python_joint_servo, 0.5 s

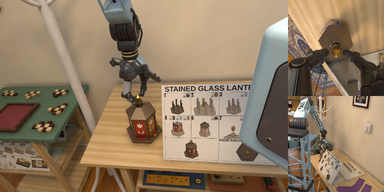R joints -21 68 -25 101 62 25 22, 699 0 215, 0 0 -100, 34 -94 0, 35, tips 0 -30 176, 30 123 158, 0 28 178, -30 124 158. Torso joints 887. Camera 143 308 680, 69 -42 -60, -59 -79 -13
arm.servo_j([-0.371, 1.185, -0.435, 1.764, 1.080, 0.441, 0.385])
arm.gripper.move(0.035)
arm.move_thumb(0.000, -0.030, 0.176)
arm.move_index(0.030, 0.123, 0.158)
arm.move_middle(0.000, 0.028, 0.178)
arm.move_ring(-0.030, 0.124, 0.158)
torso.move(0.887)

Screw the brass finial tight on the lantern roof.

arm.servo_j([-0.227, 1.141, -0.252, 1.760, 0.738, 0.325, -0.423])
arm.move_thumb(0.000, -0.031, 0.176)
arm.move_index(0.030, 0.124, 0.157)
arm.move_ring(-0.030, 0.126, 0.156)
torso.move(0.888)
